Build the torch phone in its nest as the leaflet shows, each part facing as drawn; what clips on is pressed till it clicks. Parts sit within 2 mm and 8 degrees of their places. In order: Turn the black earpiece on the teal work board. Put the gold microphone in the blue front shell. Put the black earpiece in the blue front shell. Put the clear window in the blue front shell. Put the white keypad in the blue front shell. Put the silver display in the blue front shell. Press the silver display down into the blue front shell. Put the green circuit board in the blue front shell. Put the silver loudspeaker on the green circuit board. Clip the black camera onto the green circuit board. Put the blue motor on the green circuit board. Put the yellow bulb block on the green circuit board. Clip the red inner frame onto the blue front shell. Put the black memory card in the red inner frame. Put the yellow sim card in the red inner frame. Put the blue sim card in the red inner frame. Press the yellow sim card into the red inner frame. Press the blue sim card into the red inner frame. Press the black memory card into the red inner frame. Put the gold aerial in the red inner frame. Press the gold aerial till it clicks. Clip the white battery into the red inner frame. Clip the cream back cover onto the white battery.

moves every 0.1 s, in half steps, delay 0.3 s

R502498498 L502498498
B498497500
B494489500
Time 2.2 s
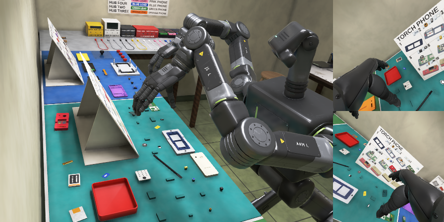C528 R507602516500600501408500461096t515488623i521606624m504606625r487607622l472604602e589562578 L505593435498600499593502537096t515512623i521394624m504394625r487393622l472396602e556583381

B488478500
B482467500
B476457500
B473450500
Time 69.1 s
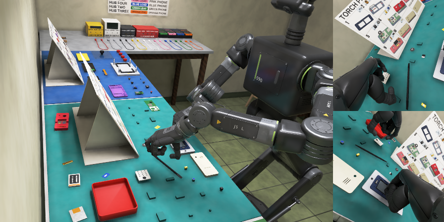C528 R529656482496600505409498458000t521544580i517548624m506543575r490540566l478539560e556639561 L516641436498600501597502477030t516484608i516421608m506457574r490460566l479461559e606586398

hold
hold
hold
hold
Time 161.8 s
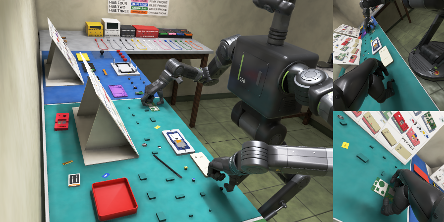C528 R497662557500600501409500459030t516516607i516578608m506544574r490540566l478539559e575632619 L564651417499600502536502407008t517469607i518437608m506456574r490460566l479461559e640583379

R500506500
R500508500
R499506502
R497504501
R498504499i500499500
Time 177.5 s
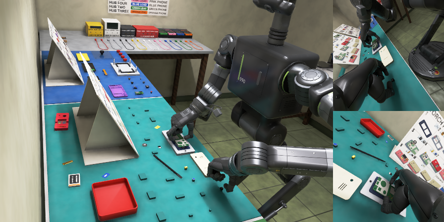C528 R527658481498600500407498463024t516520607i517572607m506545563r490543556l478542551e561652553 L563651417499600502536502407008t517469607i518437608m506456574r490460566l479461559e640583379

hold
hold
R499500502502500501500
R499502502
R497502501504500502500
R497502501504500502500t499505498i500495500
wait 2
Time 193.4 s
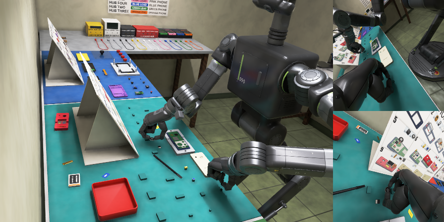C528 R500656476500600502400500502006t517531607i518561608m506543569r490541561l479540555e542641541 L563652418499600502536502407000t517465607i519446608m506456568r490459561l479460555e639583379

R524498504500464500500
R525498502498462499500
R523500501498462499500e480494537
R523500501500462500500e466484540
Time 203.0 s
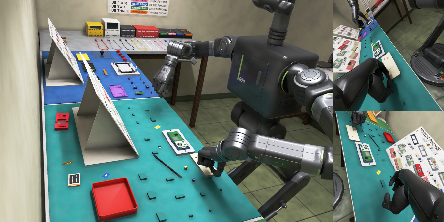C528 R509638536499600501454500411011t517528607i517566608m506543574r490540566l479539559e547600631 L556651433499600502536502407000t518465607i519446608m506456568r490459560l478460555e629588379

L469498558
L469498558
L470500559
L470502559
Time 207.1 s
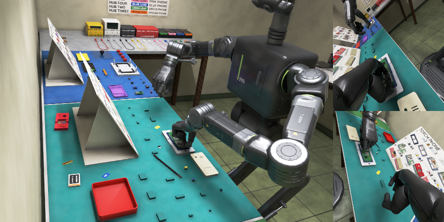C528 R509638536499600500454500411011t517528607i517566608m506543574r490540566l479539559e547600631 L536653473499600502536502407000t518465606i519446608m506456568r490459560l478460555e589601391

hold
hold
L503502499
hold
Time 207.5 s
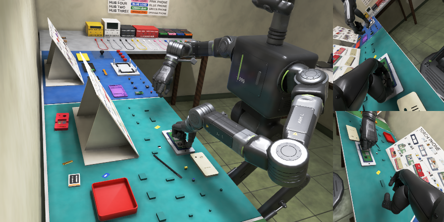C528 R509638536499600500454500411011t517528607i517566608m506543574r490540566l479539559e547600631 L536654473499600502536502407000t518465606i519446608m506456568r490459560l478460555e589601392

L501498498
hold
hold
hold
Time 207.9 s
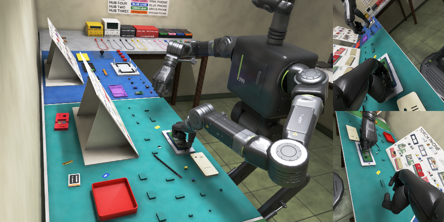C528 R509638536499600500454500411011t517528607i517566608m506543574r490540566l479539559e547600631 L536654473499600502536502407000t517465606i519446608m506456568r490459560l478460555e589602392

hold
hold
Lt500498500
Lt500499500i500501500
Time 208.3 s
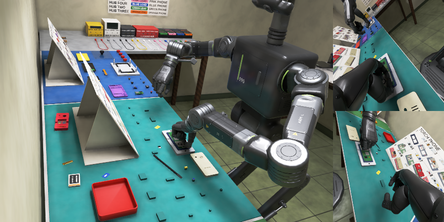C528 R509638536499600500454500411011t517528607i517566608m506543574r490540566l479539559e547600631 L536654473499600502536502407000t517465606i519446608m506456568r490459560l478460555e589602392

Lt500501500i500499500
hold
Lt500502500i500498500
Li499496500m500500502r500500502l500500501
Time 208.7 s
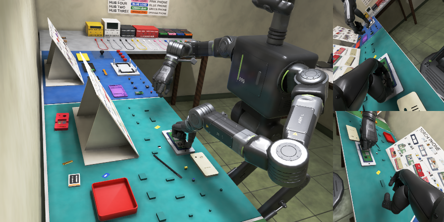C528 R509638536499600500454500411011t517528607i517566608m506543574r490540566l479539559e547600631 L536654473499600502536502407000t517465606i519446608m506456568r490459560l478460555e589601392

Lt500499500m500501503r500501503l500501502
Lt500499500m500501503l500501503
Lm500500502r500501503
L501496498m500500502r500500503l500500502
L503492499m500500502
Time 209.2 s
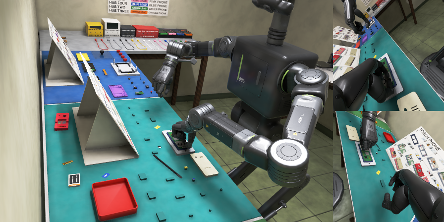C528 R509638536499600500454500411011t517528607i517566608m506543574r490540566l479539559e547600631 L536654473499600502536502407002t517466606i518443608m506456569r490459561l478460556e589601392

L501488498m500500502
L500488500m500499502
L500490500
hold
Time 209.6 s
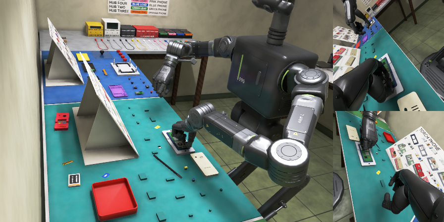C528 R509638536499600500454500411011t517528607i517566608m506543574r490540566l479539559e547600631 L536653473499600502536502407001t517465606i518441608m506457573r490460566l478461559e589601391

L494496498
L485498496
L476498494
L474500495
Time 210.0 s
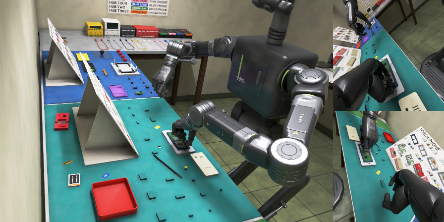C528 R509638536499600500454500411011t517528607i517566608m506543574r490540566l479539559e547600631 L536652473499600502536502407002t517465606i518441608m506456574r490460566l478461559e589601391

L482502497
L492506499
hold
hold
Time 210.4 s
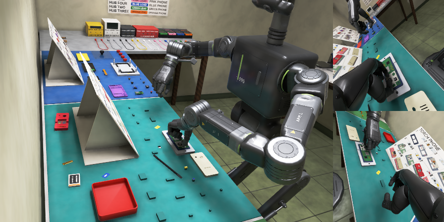C528 R509638536499600500454500411011t517528607i517566608m506543574r490540566l479539559e547600631 L532652472500600502536502407002t517465606i518441608m506456574r490460566l478461559e587600392

hold
L502502494
L504504491
L503504493
L503502497
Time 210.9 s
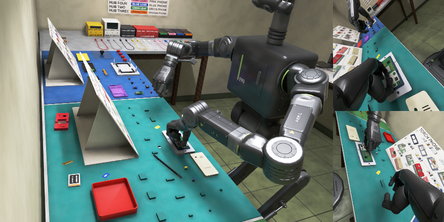C528 R509638536499600500454500411011t517528607i517566608m506543574r490540566l479539559e547600631 L531653472499600502536502407002t517465606i518441608m506456574r490460566l478461559e586601393

hold
hold
hold
L501502498
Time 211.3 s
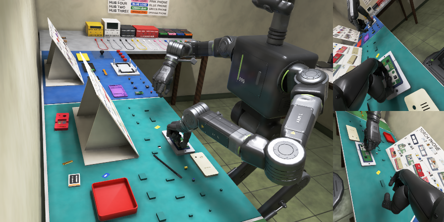C528 R509638536499600500454500411011t517528607i517566608m506543574r490540566l479539559e547600631 L531653471499600502536502407002t517465606i518441608m506456574r490460566l478461559e587601392

L501506498
L501508498
L501510498
Li500499501
hold
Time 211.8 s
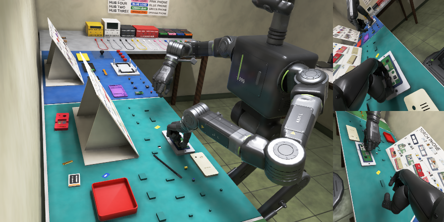C528 R509638536499600500454500411011t517528607i517566608m506543574r490540566l479539559e547600631 L531654471499600502536502407001t517465606i518441607m506456574r490460566l478461559e587602393

Lt500500501
Li499498502
hold
Lt500500502
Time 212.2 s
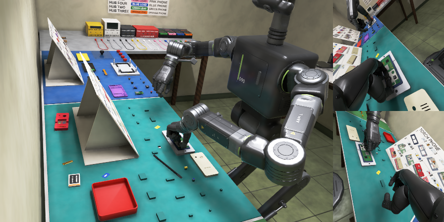C528 R509638536499600500454500411011t517528607i517566608m506543574r490540566l479539559e547600631 L531654471499600502536502407001t517465605i519442607m506456574r490460566l478461559e587602393

hold
Lt500501502i499497503
L501510498
hold
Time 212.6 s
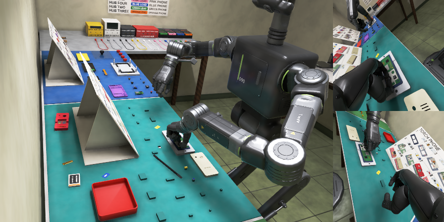C528 R509638536499600500454500411011t517528607i517566608m506543574r490540566l479539559e547600631 L531654471499600502536502407001t517465606i518442607m506456574r490460566l478461559e587602393

L501500498500500500500i499497503
hold
Li499497503
L501500498
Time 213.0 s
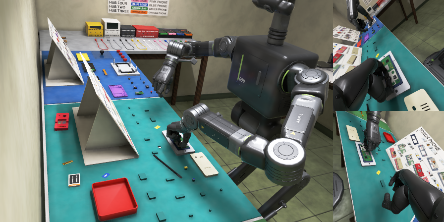C528 R509638536499600500454500411011t517528607i517566608m506543574r490540566l479539559e547600631 L531654471499600502536502407001t517465606i518442607m506456574r490460566l478461559e587602393

L499496502
L495496517
L487498536t500500499
L484500548i500501498
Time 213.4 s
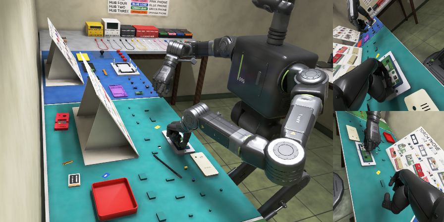C528 R509638536499600500454500411011t517528607i517566608m506543574r490540566l479539559e547600631 L531654471499600502536503407002t517465607i518440609m506456575r490460566l478461559e587602393

L485500546i500502498
L492502529500500500500
L498506510i500501499
L501506498
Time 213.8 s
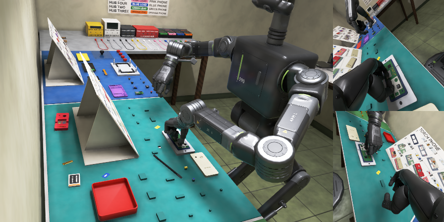C528 R509638536499600500454500411011t517528607i517566608m506543574r490540566l479539559e547600631 L529654479499600502536502407002t517465606i518439609m506456575r490460566l478461559e582603396

hold
L501500498
L502500501
hold
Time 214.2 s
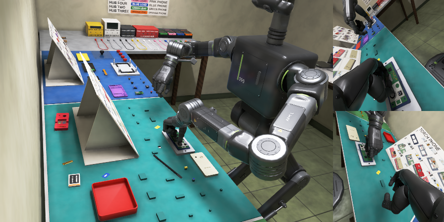C528 R509638536499600500454500411011t517528607i517566608m506543574r490540566l479539559e547600631 L528655481499600502536502407002t517465606i518440608m506456575r490460566l478461559e580604399

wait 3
L501502498
L501506498
L501510498i500500501
L502512496i500500501
L502512496t500499499i500501500m500500498r500500498l501500499
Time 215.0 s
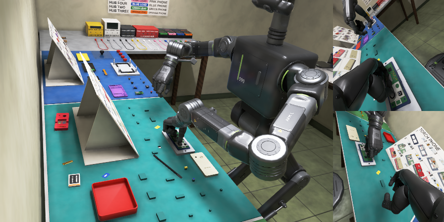C528 R509638536499600500454500411011t517528607i517566608m506543574r490540566l479539559e547600631 L528655481499600502536502407002t517465606i518441607m506456575r490460566l478461559e580604399

Lm500500497r500500497l501500498
L503514497m500500497
Lm500500497r500500497l500500498
L504514495
